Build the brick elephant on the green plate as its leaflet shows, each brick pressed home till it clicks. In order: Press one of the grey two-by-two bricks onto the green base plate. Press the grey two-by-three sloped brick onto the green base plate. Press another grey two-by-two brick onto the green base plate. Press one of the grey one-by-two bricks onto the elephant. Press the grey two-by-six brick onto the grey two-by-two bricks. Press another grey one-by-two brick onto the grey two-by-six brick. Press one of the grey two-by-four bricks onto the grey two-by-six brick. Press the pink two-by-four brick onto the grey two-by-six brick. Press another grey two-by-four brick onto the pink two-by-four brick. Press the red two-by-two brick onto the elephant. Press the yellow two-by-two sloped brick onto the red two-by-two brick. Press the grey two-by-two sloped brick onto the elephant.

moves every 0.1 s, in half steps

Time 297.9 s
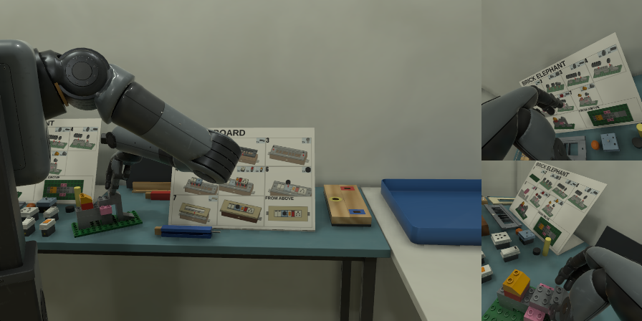C516 R407603550468594487461500592031t516524624i526570625m506571625r486542556e489559464 L340561567500600500539500408096t517513622i529394623m506393625r482393621e286501481

R543430518509500478500t500496500i500503500m500504500r500499504
R560430525512500471500t500491500i501508500m500509500r500499505
R567438529513500469500t500490500i501508500m500509500r500499505
R563448526510500472500m500505500r500499506
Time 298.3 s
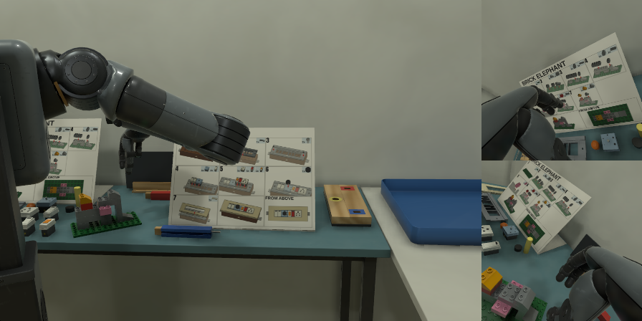C516 R420587555488599495461500592045t516517624i526577625m506579625r487541561e494550467 L340561567500600500539500408096t517513622i529394623m506393625r482393621e286501481

R554458522509500478500r500499505
R540472516506500486500r500499504
R525484510503500492500
R512494505r500500501
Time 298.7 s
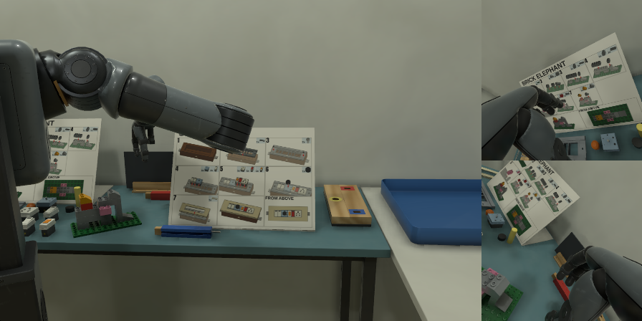C516 R429580559499600500461500592050t516513624i527580625m506580625r487540566e496545467 L340561567500600500539500408096t517513622i529394623m506393625r482393621e286501481

hold
R500500500
hold
hold
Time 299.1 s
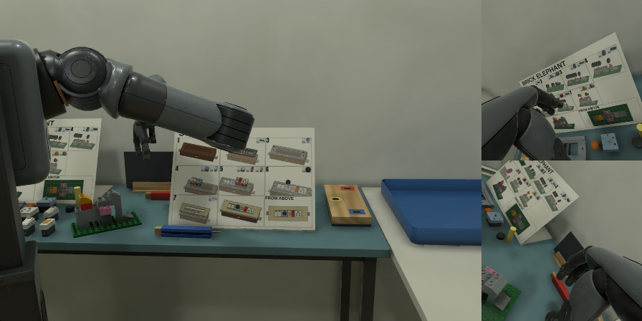C516 R430580559500600500461500592051t516513624i527580625m506580625r487540566e496545467 L340561567500600500539500408096t517513622i529394623m506393625r482393621e286501481

hold
hold
hold
hold
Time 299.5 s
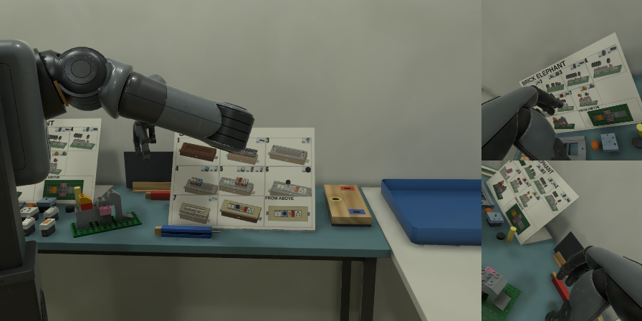C516 R430580559500600500461500592051t516513624i527580625m506580625r487540566e496545467 L340561567500600500539500408096t517513622i529394623m506393625r482393621e286501481

done
